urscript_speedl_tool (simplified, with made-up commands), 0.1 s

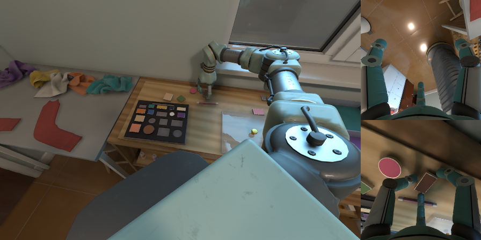R 142 571 611, 0 100 0, 95 0 -30, 55, tips 0 -17 147, 39 22 147, -39 22 147. L -646 256 -24, 0 100 0, 20 0 98, 142, tips 0 82 147, 71 -41 147, -71 -41 147. Base. Head -34 54. Camera 598, 0 81 58, 100 0 0

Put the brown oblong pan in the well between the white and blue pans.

right: speedl(in_tool([0.000, 0.000, 0.000, 0.00, 0.00, 0.00]), a=5)
right: rq_move(175)
right: set_thumb([0.000, 0.090, 0.000])
right: set_index([-0.076, -0.035, -0.001])
right: set_middle([0.079, -0.046, -0.003])
left: speedl(in_tool([0.000, 0.000, 0.000, 0.00, 0.00, 0.00]), a=5)
left: rq_move(0)
left: set_thumb([0.000, 0.000, 0.000])
left: set_index([0.000, 0.000, 0.000])
left: set_middle([0.000, 0.000, 0.000])
set_base([0.000, 0.000, 0.00])
set_head([0.00, 0.00])
